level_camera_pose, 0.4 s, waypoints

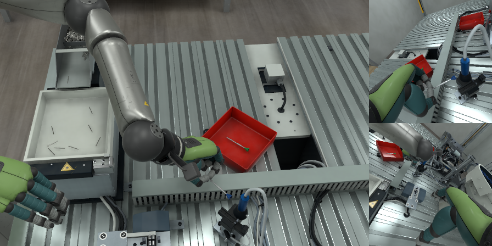R -257 536 265, 0 100 0, 99 0 -12, 96, tips 15 -12 123, 21 106 124, 4 106 125, -13 107 122, -28 104 102. L 55 685 389, 20 96 -17, -74 4 -68, 0, tips 18 -39 106, 19 -51 108, 6 -44 67, -10 -41 60, -21 -40 55. Camera 806, 0 78 62, 100 0 0
R436634316500600500599500488096t500500500i500500500m500500500r500500500l500500500 L514671347520596483426504432000t500500500i500500500m500500500r500500500l500500500

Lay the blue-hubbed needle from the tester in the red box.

L531681381520596483407513466000t501499499i500502499
